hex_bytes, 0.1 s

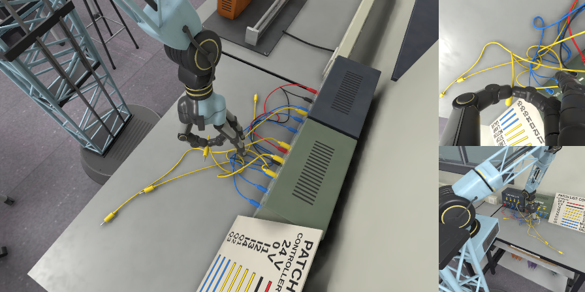R -17 567 303, 9 97 -22, 100 -9 2, 0, tips 0 -11 159, 30 95 176, 0 8 161, -30 95 176. Camera 712, 2 89 46, 100 -3 0

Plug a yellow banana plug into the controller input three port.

8C39037C97D280771EFFF800800800800800800800800800800800800
